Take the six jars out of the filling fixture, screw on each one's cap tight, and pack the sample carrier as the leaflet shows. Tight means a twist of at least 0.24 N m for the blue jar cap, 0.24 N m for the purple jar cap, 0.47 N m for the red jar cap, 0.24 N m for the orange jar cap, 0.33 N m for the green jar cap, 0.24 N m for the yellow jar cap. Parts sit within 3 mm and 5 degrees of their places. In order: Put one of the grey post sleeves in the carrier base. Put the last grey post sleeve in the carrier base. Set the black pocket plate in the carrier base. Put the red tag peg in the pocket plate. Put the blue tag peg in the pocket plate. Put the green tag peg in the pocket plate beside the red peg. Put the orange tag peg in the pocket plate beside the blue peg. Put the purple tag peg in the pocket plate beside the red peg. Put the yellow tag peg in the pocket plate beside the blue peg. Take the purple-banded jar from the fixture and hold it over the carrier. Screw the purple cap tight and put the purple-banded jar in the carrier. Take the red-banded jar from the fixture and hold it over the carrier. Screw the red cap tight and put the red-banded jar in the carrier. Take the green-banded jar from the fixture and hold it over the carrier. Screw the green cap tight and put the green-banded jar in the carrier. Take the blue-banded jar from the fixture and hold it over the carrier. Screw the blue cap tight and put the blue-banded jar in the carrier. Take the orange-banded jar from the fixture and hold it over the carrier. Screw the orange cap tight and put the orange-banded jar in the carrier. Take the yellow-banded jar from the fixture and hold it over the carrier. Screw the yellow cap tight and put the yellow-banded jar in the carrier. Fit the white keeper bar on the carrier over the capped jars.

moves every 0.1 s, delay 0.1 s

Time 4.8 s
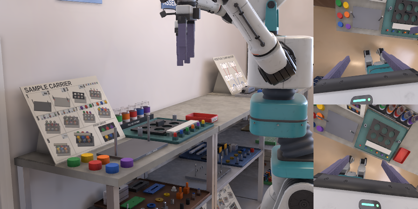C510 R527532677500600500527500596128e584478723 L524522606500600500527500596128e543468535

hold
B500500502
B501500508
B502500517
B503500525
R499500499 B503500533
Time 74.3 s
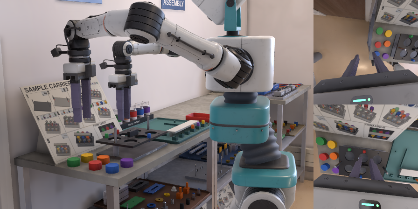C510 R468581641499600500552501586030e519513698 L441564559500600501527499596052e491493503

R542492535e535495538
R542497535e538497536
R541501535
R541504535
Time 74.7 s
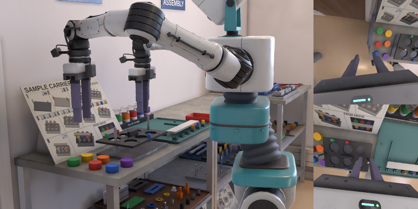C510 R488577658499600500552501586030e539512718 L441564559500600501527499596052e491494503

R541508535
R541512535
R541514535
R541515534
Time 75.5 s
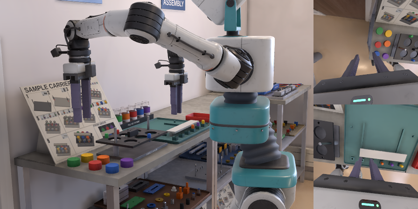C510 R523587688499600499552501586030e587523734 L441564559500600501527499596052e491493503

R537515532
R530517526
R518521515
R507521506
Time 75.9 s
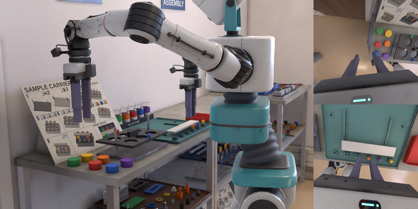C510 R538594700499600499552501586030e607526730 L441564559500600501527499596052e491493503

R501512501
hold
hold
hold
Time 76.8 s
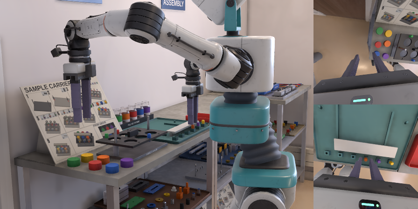C510 R538601701500600500551500586030e606526731 L441564559500600500527500596052e491493503

R501508500
hold
R500500500
hold
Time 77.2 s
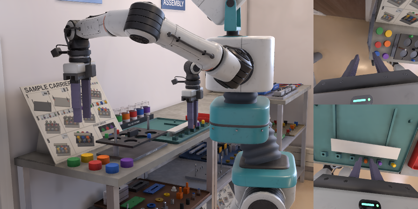C510 R538605701500600500551500586030e606526731 L441564559500600500527500596052e491493503

R500500500500500500471
hold
hold
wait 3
R500498500
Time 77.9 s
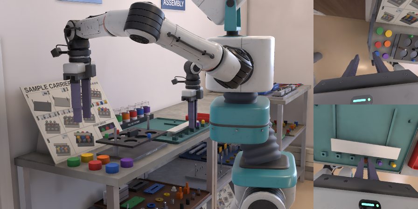C510 R538605701500600500551500586013e606526731 L441564559500600500527500596052e491493503

R498486498
R495474493
R486474478
R478482464
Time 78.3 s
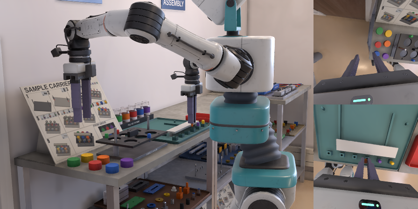C510 R535597697500600500551500586013e601526732 L441564559500600500527500596052e491493503

R474488457500500500500e440490508 Le500499500
R473490455
R472490455
R473491454
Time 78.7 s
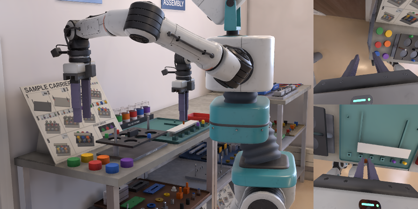C510 R523592678500600501551499586013e573521733 L441564559500600500527500596052e491493503

R472490455
R473490455e441486478
R473492455
R472494455
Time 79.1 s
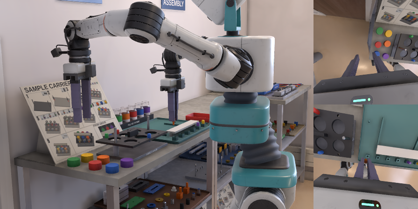C510 R512588658500600501551499586013e546516724 L441564559500600500527500596052e491493503

R472496455
R473498457
R479504466
R486510477
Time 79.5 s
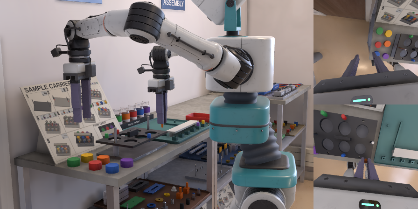C510 R502587642500600501551499586013e531515713 L441564559500600500527500596052e491493503

R493510489
R498506497
hold
R500501501
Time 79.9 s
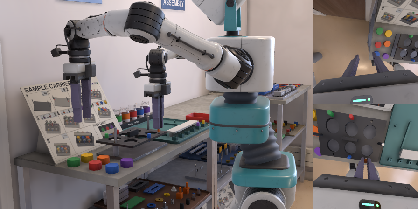C510 R499590637500600500551500586013e526517707 L441564559500600500527500596052e491493503

hold
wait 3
R500501500
R500502501
R500504501
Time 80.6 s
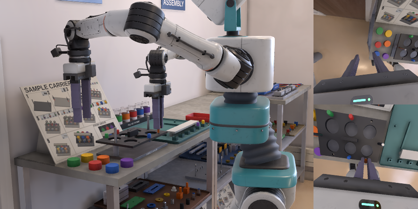C510 R499591637500600500551500586013e526517707 L441564559500600500527500596052e491493503

R500505500
R500506500
R500506500
R500506500
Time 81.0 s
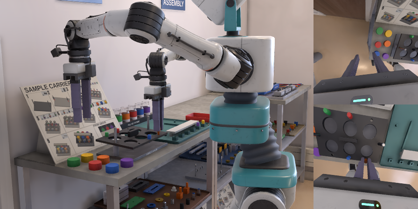C510 R499593638500600500551500586013e526518708 L441564559500600500527500596052e491493503

R500505500
R500503500
hold
R500501500
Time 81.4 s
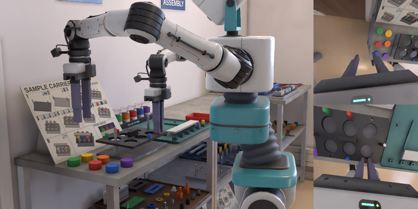C510 R499595638500600500551500586013e525519708 L441564559500600500527500596052e491493503

hold
hold
R500500500500500500517
hold
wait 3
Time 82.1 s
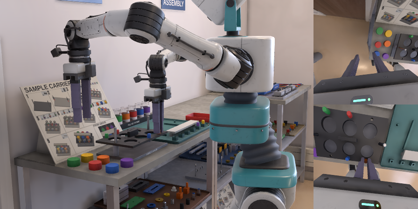C510 R499595638500600500551500586014e525519707 L441564559500600500527500596052e491493503

hold
R500499501
R502490503
R504478506e507486506
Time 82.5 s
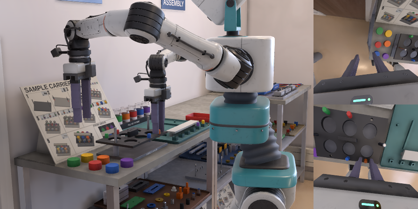C510 R499593638500600500551500586030e526519708 L441564559500600500527500596052e491493503

R512479519e518486516
R521488534
R526497542
R526501543
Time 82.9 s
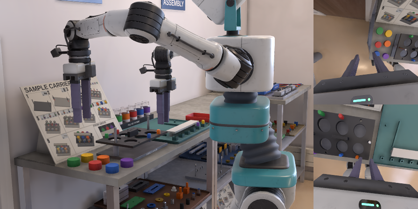C510 R507587651499600500551501586030e539516719 L441564559500600500527500596052e491493503

R526504543
R526504543
R527504543
R527504543
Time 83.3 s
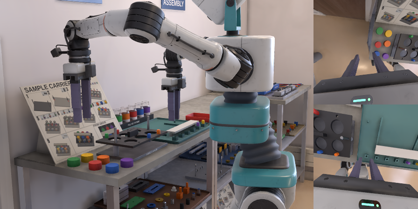C510 R518589669499600499551501586030e562519731 L441564559500600501527499596052e491493503

R526504543
R526504543
R526504543
R527503543
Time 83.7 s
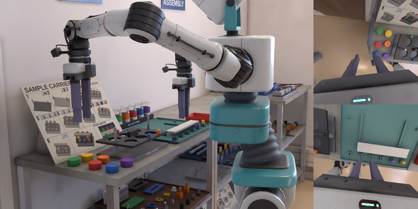C510 R528590686499600499551501586030e583523734 L441564559500600501527499596052e491493503

R526503543
R526504543
R525505541e544509484
R523507538e536509484
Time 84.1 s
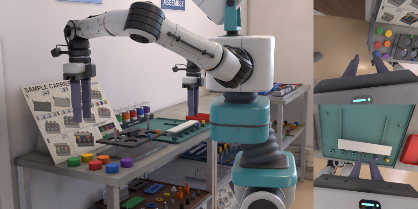C510 R540592704499600499551501586030e609526730 L441564559500600501527499596052e491493503

R515513526e522507489
R507519511
R502515503
hold
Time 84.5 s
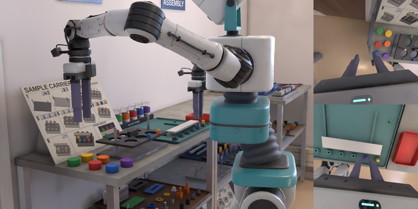C510 R545598714500600500551500586030e620529725 L441564559500600500527500596052e491493503

R499500500
hold
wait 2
R499507499
R498513499
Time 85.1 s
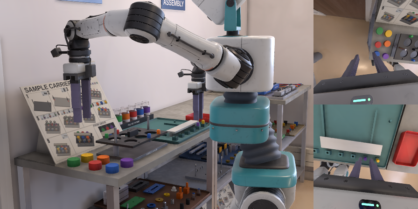C510 R545598714500600500551500586030e620529725 L441564559500600500527500596052e491493503

R499516499
R500514500
R500508500
hold
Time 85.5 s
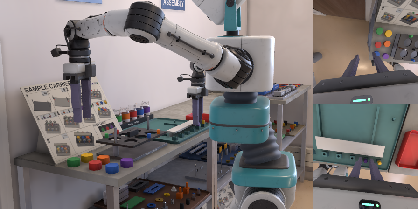C510 R545605713500600500551500586030e618528726 L441564559500600500527500596052e491493503

R500500500
hold
R500500500500500500471
hold
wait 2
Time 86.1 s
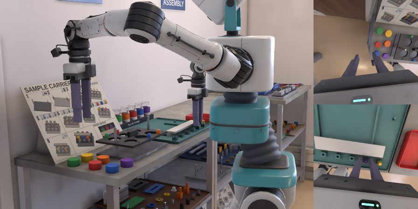C510 R545605713500600500551500586017e618528726 L441564559500600500527500596052e491493503

hold
hold
R500498500
R499486499
R496473496
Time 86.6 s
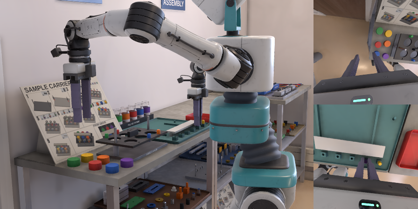C510 R545604713500600500551500586013e619528726 L441564559500600500527500596052e491493503

R483474486
R468482476
R459489471
R458492469
